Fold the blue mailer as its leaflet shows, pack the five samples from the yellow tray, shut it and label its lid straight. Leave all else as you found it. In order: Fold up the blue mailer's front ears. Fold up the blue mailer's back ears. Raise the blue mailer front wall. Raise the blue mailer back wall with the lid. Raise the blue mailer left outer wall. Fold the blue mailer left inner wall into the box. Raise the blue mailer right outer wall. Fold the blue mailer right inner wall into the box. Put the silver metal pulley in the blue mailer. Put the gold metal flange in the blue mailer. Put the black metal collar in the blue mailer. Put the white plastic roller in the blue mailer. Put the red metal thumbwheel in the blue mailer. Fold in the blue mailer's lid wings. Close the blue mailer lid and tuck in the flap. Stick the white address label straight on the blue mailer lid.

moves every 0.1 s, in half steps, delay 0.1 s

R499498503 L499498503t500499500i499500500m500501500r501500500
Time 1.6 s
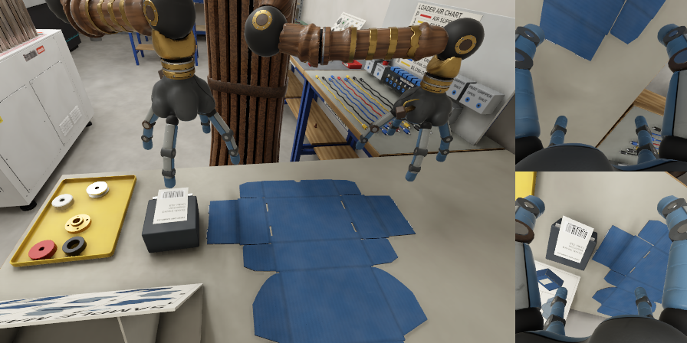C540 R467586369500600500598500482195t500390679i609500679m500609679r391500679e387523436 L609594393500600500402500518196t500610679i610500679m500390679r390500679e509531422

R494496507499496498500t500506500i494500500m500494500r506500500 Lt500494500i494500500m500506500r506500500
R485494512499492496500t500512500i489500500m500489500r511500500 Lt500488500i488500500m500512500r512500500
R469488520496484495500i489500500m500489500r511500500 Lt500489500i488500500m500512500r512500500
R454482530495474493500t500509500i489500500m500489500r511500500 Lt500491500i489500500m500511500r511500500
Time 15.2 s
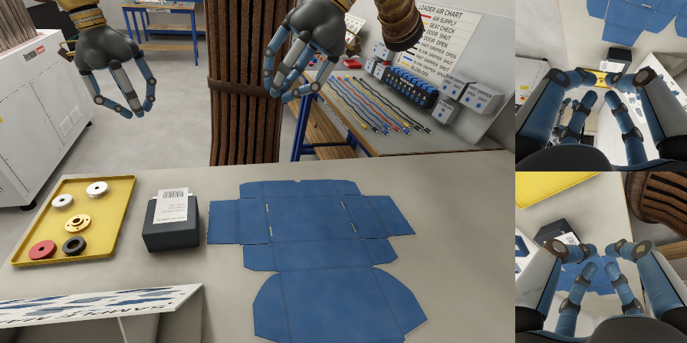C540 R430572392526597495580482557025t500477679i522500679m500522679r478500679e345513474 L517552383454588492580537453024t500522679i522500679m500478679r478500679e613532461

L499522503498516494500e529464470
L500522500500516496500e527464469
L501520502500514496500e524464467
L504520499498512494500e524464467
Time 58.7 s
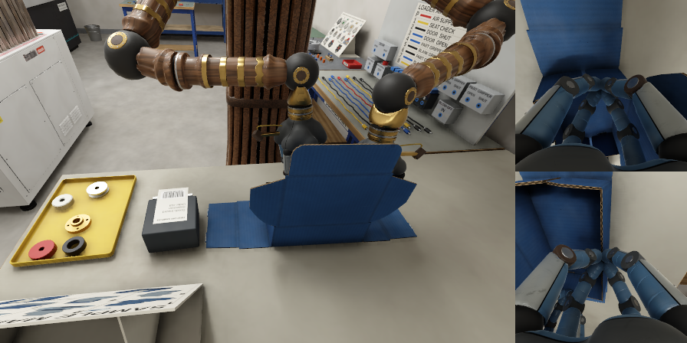C540 R538613379514598484563504577007t500489677i511503681m500515679r490502675e426546409 L578616359502597477577484439002t500510678i511499679m499488678r489500679e657520435

Lt500493498i489501496m500508497
Lt500492497
Lt500492497i489501495m500509496r511500495
hold
Li488501494
L500508504t500492496
L500510506506498500500m501510495
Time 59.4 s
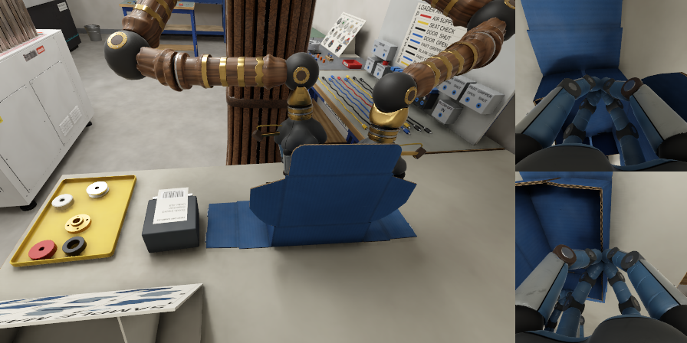C540 R538613379514598484563504577007t500489677i511503681m500515679r490502675e426546409 L578615359502597477577484439001t500509680i511499680m499489679r489500680e657520435

L500512511513498501500t500491496i487501494r512499494
L498514518524500502500
L498516522531500503500
L496516519531500503500
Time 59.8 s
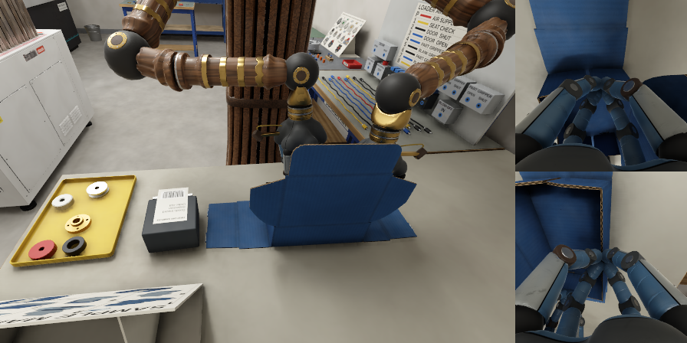C540 R538613379514598484563504577007t500489677i511503681m500515679r490502675e426546409 L578616361502599486578490438001t500510680i511499681m499489679r489500680e655519434

L496516512524500502500t500491495i486501492m501511494r513500493
L497520508515500501500t500490495i485501492m501512494r513500493
L497524508t500489494i484501490m500513492r514500492
L498524505504500500500i483502490m500514492r515500491
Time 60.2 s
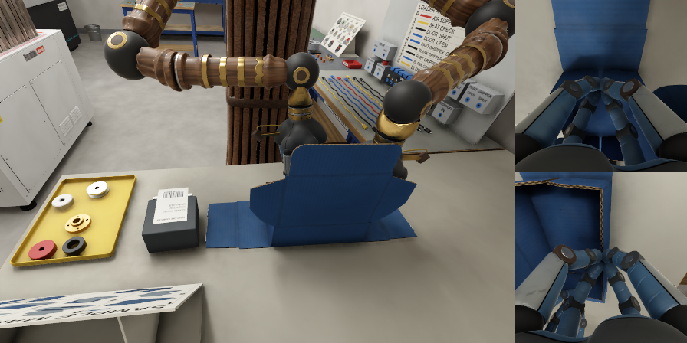C540 R538613379514598484563504577007t500489677i511503681m500515679r490502675e426546409 L577617364500600501578501437000t500508680i510498681m500489679r491500680e652519430

Lt500488493i482502489m500515491r516500490
Li481502489m500516491r517500490
Lt500487493i480502488m500518490r518500489
Lt500486492i479502487m500519489r519500488
Li478502486m500520488r520500487
Lt500485491i476502485m500521487r522500487
Lt500484490i475502484m500522486r523500486
Lt500483489i474502483m500523485r524500484
Rt500502499 Lt500482489i473502482m500524484r525500483
R497524499t500498500i498497498m500498498r496500502 Li472502481m500525483r526500482
R497522499t500489501i509497500m500507500r487500504 Lt500481488i471502480m500526482r527500481
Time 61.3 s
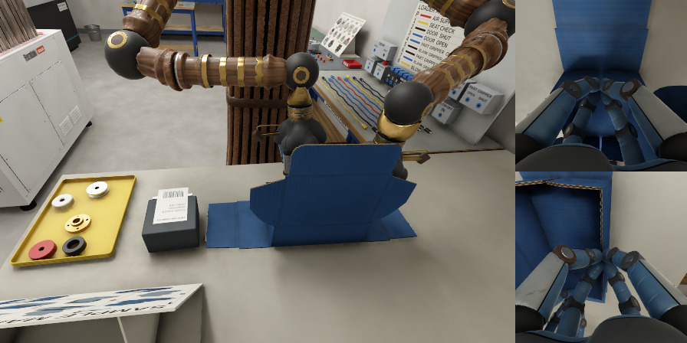C540 R538613379514598483563504577007t500489677i511503681m500515679r490502675e426546409 L577617364500600502578501437000t500508679i509498680m500490679r491500679e651520430

R497516499t500483501i521497501m500515500r480500504 Lt500480487i470502479m500527481r528500480
R497510499t500485501i521497501m500515501r479500505 Lt500479487i469502479m500528481r529500480
R499500498t500492501i514498499m500510501r479499507 Lt500479486i468502477m500529479r530500478
R500488500t500498501i503500499m500503501r490499504 Lt500478486i467502476m500530479r531500478
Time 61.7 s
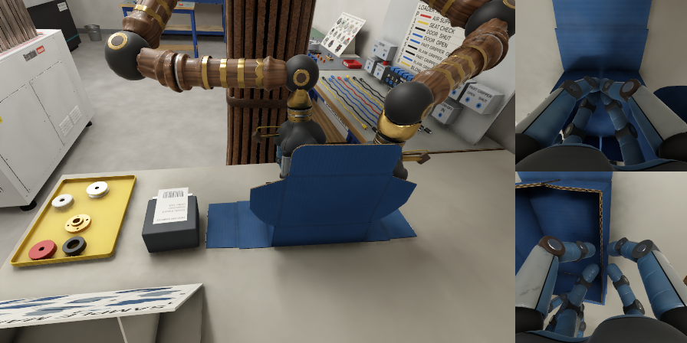C540 R538615379513598484563505577035t500473678i528500681m500528679r475502678e427547409 L577617364500600503578502437000t500507679i509498680m500490679r491500679e652520430

R495470498501500502500t500501501i498500499m500499500r500499501 Lt500477485i466502475m500531477r532500477
R486458492503500503500t500502500r503499499 Lt500476484i465502474m500532476r533501475
R467464476507500506500i498500499m500498499r504499499 Li464502473m500533476r534500475
R446482460512500508500i498500500m500498500 Lt500476483i463502472m500534475r534500474
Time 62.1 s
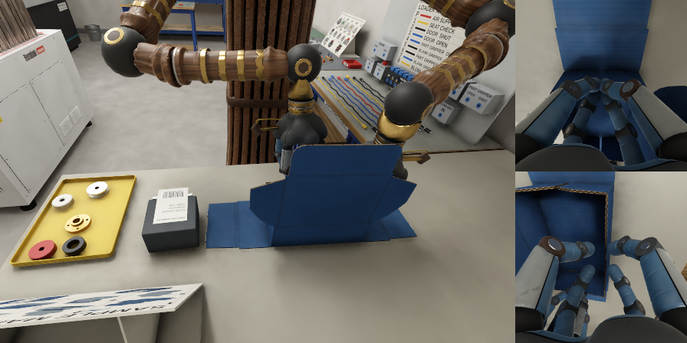C540 R536608378511598485563505578036t500473679i528500679m500529679r471501679e426544407 L577617364500600503578502437000t500507679i509498680m500490679r491500679e652520430

R435494452514500510500t500501500r502500500
R431496449514500510500m500498500r502500500
R438500449514500510500
R446504448512500510500
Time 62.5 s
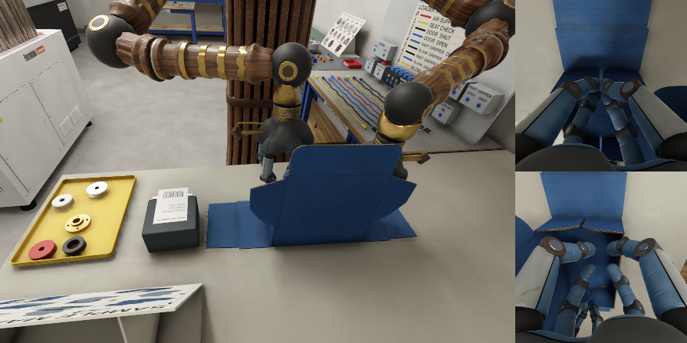C540 R522606367504600495563501578033t500474679i526499679m500527679r473501679e421538406 L577617364500600503578502437000t500507679i509498680m500490679r491499679e652519430

R466512455i499500500e507480485
R491520465t500501501m500499500r501499500
R501516480
R500506494t500501500
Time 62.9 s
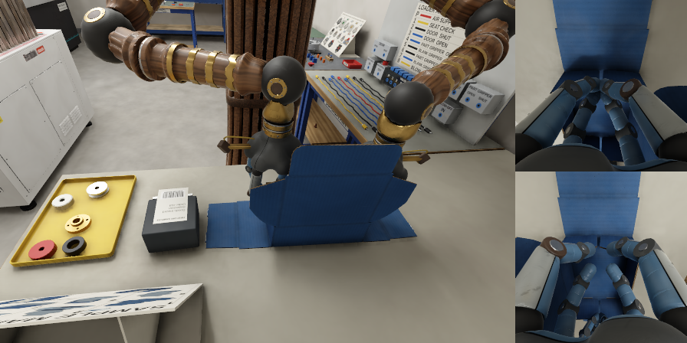C540 R516609358500600500563500578032t500475679i525499679m500526679r474500679e422534403 L577617364500600503578502437000t500507679i509498680m500490679r491499679e652519430

hold
R498500501500500500500
R500500500 Lr535501474
Lt500476484
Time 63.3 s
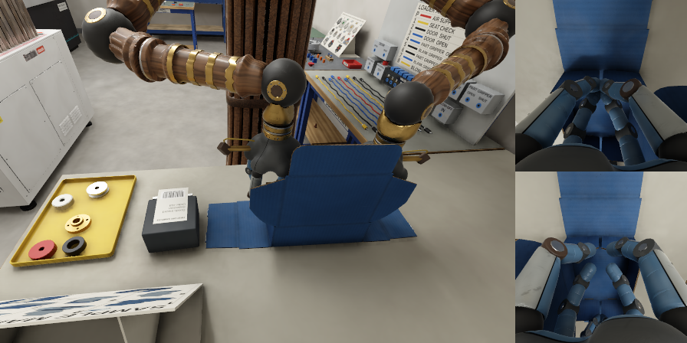C540 R516609358500600500563500578030t500475679i525499679m500525679r475500679e422535403 L577617364500600503578502437000t500507679i509498680m500490679r491500679e652520430

R501508502
R501518502
R500536500
R498552501
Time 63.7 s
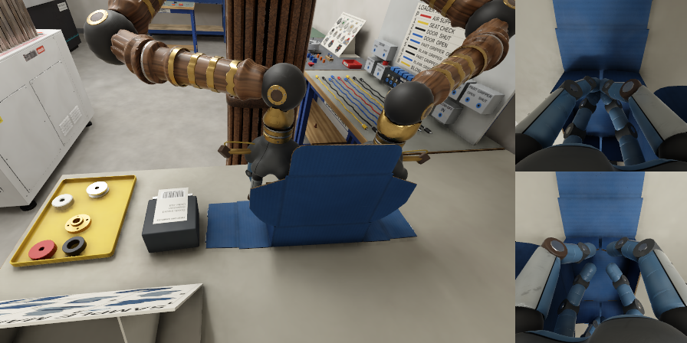C540 R516612358500600500563500578030t500475679i525499679m500525679r475500679e423535403 L577617364500600503578502437000t500507679i509498680m500490679r491500679e652520430

R499562503
R500564500t500502500i497501500m500498500r502500500
R500558500t500502499i496501498m500496498r503500498
R501546502t500507497i489500495m500490495r510500495e512512504
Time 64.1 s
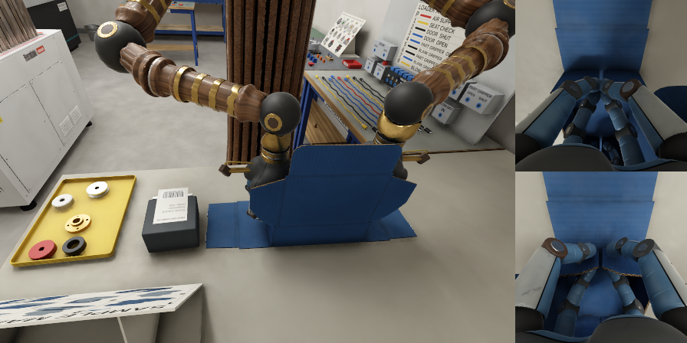C540 R516626358500600501563499578029t500476679i524500679m500525679r476500679e425541406 L577617364500600503578502437000t500507679i509498680m500490679r491500679e652520430

R499526503t500501500i498500500m500499500r501500500
R498510501t500504499i493500498m500494498r506500498
Rt500507496i489500494m500490495r510500495
Rt500501501i501500501m500500502r500500502
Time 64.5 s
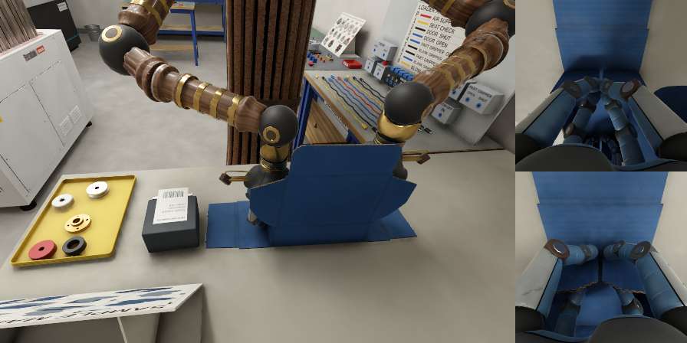C540 R516631358500600500563500578019t500480677i518500677m500519677r481500677e426543407 L577617364500600503578502437000t500507679i509498680m500490679r491500679e652519430

Rt500501502i501500503m500501503r499500503
Rt500496502i504500502m501504502r495500503
Rt500509495i486500493m501486492r513500493
Rt500500501i500500501m500500501r500500501
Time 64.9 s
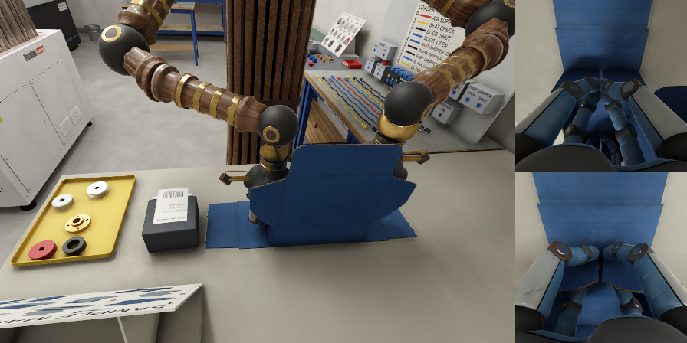C540 R516631358500600500563500578016t500482678i516500678m500518678r482500678e426543407 L577617364500600503578502437000t500507679i509498680m500490679r491500679e652519430

Rt500501502i500500502m500500502r501500502
Rt500500499i498501499m501498499r501500500
Rt500513493i481501489m501481489r518500489
Rt500521487i470500479m500470479r530500479
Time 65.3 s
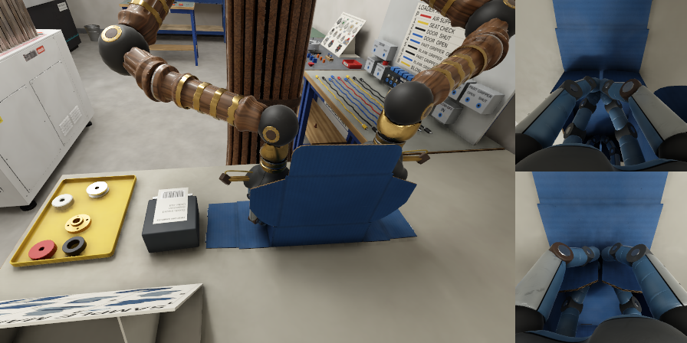C540 R516631358500600500563500578011t500484677i514500677m500515677r486500677e426543407 L577617364500600503578502437000t500507679i509498680m500490679r491500679e652519430

R500502500
R500506500r525499483
R501512502
R501518502
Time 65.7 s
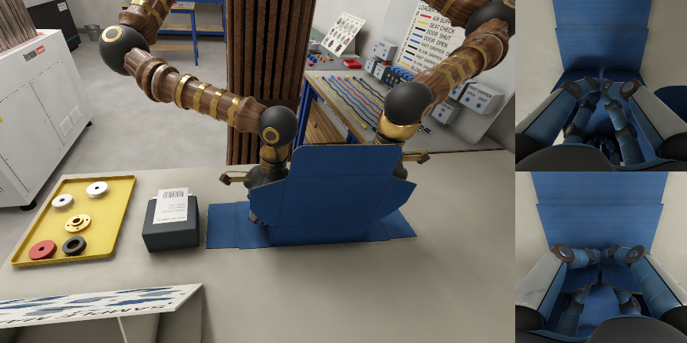C540 R516631358500600500563500578005t500488676i510499676m499512676r490501675e426543407 L577617364500600503578502437000t500507679i509498680m500490679r491500679e652519430

R501520502i474501482m501473482r524499484
Rr525499483
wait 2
R500522500 L498520505t500478485i466502475m500532477r532501476
R500524500 L498518505t500491492i482502486m500517486r517501486
R501526502 L498512505t500509500i504502496m500496497r495500496
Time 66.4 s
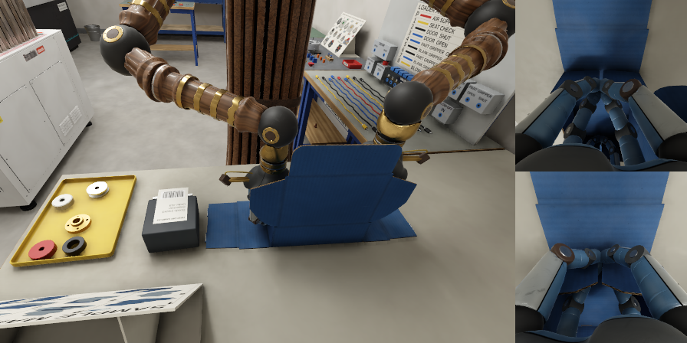C540 R516631358500600500563500578004t500488676i510499675m499512676r490501675e426543407 L577617364500600502578502437000t500507679i509498680m500490679r491500679e651520430

L498506505t500516500i519502501m500485500r485500499
L497496503t500513501i515501500r485499501
R499524503 L498484501t500513502
L504460500t500505501m500495501e510476498
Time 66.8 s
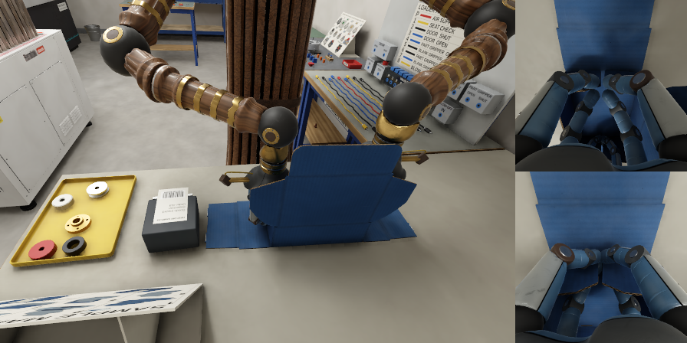C540 R516632358500600500563500578004t500488675i510499675m499512676r490501675e426543407 L577617364500600503578502437020t500520678i521500679m500480678r481500677e651520430

L516446503500500504500t500503500e524468508
L544456505496500512500
L575478506494500519500
L591500508496500523500
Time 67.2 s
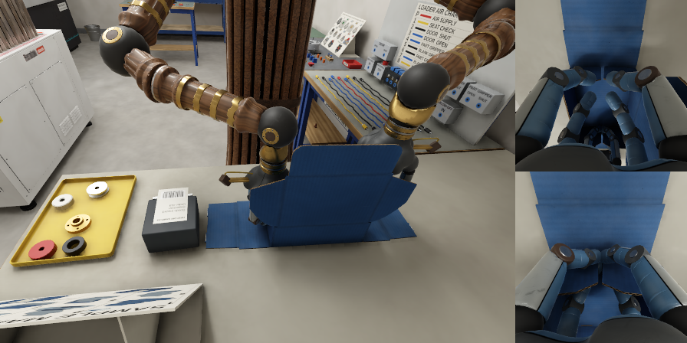C540 R516632358501600500563500578004t500488675i510499675m499512676r490501675e426543407 L581608365496600501578504437030t500525679i525500679m500475679r476500679e658515434

L591516508495500521500
L581536506497500514500e536524568
L573550507500500511500e521524550
L569556506499500509500e513530544
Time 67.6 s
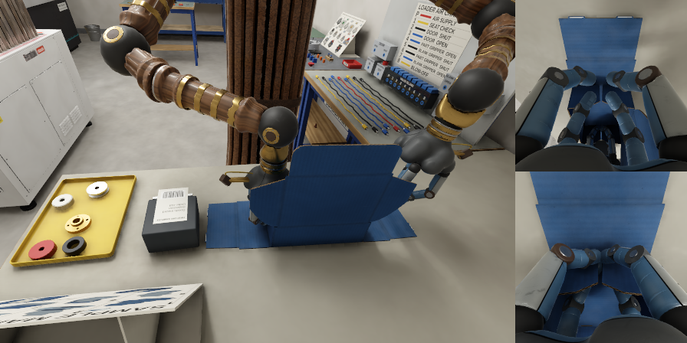C540 R516632358500600500563500578004t500488676i510499675m499512676r490501675e426543407 L600611366481598498576513437030t500525679i525500679m500475679r476500679e670520452

L565558508498498507500e509532540
L556556507498498505500e502530529
L544552505499500503500e497526520
L525546503e492522507
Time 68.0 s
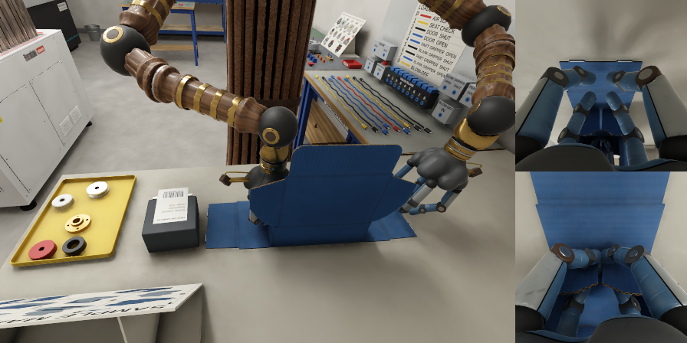C540 R516632358500600500563500578004t500488676i510499675m499512676r490501675e426543407 L614624368475597497576518437030t500525679i525500679m500475679r476500679e672526461

L508536503500500500500e491518499
L498520501
L498508501
Lt500502502
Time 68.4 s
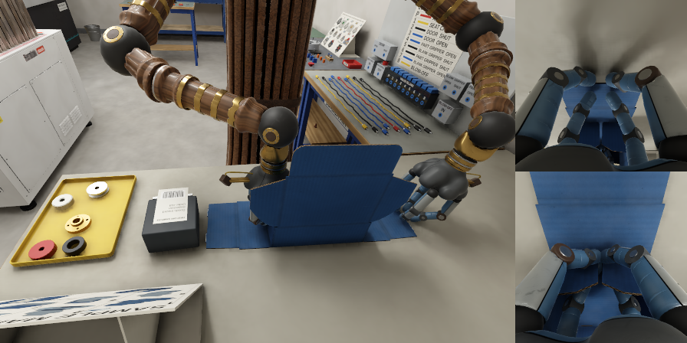C540 R516632357500600500563500578004t500488675i510499675m499512676r490501675e426543407 L618631368474597497575518437028t500523677i524499678m500475679r476500679e671529463

Lt500503502i501501501
L496506501
L492506501t500505503i502502502
L485506501
L477506500t500506503i503502502
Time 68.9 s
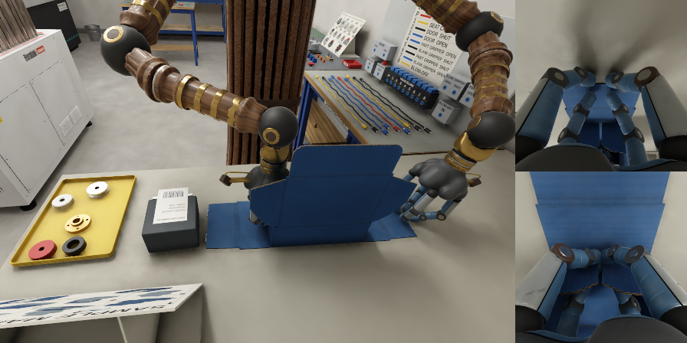C540 R516632357500600499563500578004t500488676i510499675m499512676r490501675e426543407 L618631368475597497576518437028t500522678i523500678m500475679r476500679e671529462

L471502498
L474482499
L480458499t500505502
L475444497t500501500i500497500
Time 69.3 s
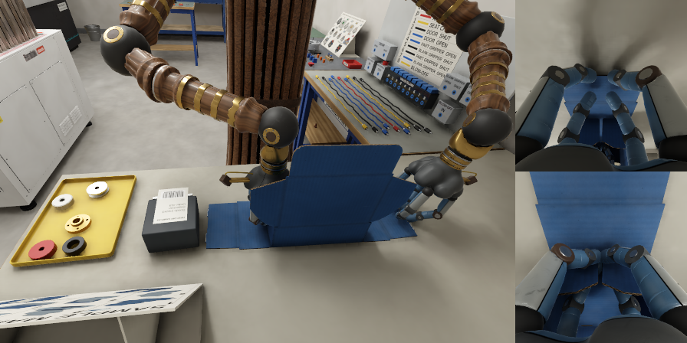C540 R516632357500600500563500578004t500488675i510499675m500512676r490501675e426543407 L614628368475597497576518437034t500528681i527504680m500475679r476500679e671529461

L463444497t500499500i499495499e503476484
L443450496t500497499i498495499e497478475
L430458495i498494499r499500500e489488470
L430474495t500496498i497493498e485498471
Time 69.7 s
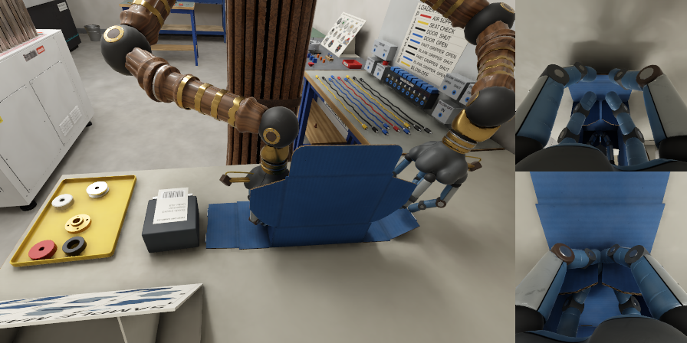C540 R516632357500600499563500578004t500488676i510499675m500512676r490501675e426543407 L608616367476597496576517438035t500529681i528505680m500475679r476500679e672523459

L445494497501502508500t500498498i499492499m500497500r497500500
L493506503501500513500i500492499r497500500
L541512508499500515500t500503500i502494500m500496500r497500500
L564522510499500515500t500507501i506495501m500496500r496500500
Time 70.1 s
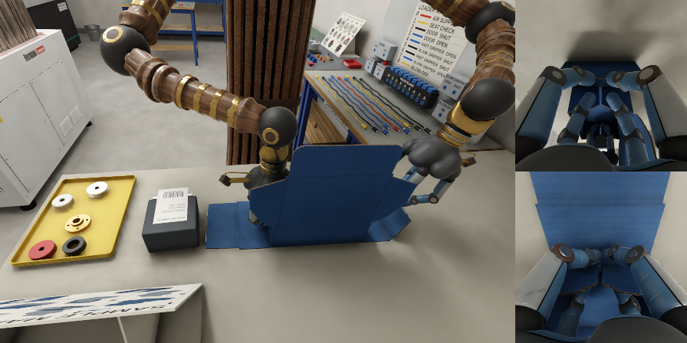C540 R516632357501600500563500578004t500488675i510499675m499512676r490501675e426543407 L603613366472596497575520437033t500525678i526498678m500473679r473500679e671523457

L565530508499500515500i505500501
L549546505499500513500t500504500i504504500m500496500r496500500e498530529
L527558503499500509500t500501500i502505500m500498500e490530512
L494556500
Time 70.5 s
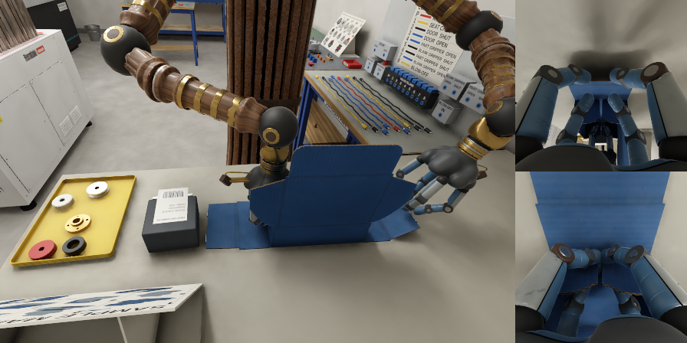C540 R516632357500600499563500578004t500488676i510499675m499512676r490501675e426543407 L615621368462592496572527437043t500532678i531498678m500469679r469500679e673529466

L465542498500500496500t500501500r500501500
L442522494499500487500t500497499i496500498m500505498r505500498
L431504492500500483500t500496498i493500497m500507497r508500497
L430488495503498484500t500495498i492500497m500508497r508500497e483480449
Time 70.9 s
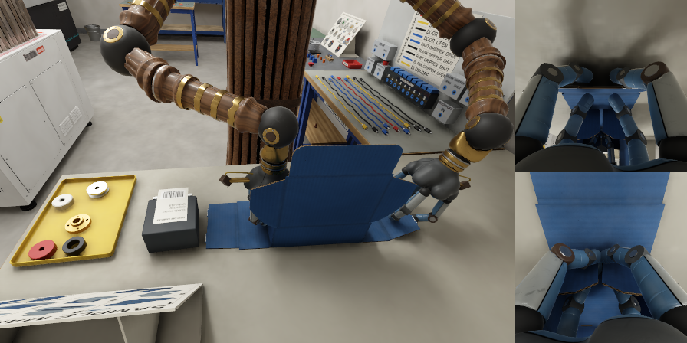C540 R516632357500600500563500578004t500488676i510499675m499512676r490501675e426543407 L607629367466594496573524437041t500531678i530500678m500470678r470500678e669534463

L437474496501498487500t500496498r506500498
L447456496500500489500t500499500i499500500m500501500r501500500
L454444496500502494500t500504502i505499502m500494502r494500502
L450438498t500508502i509498503m500488503r488500503
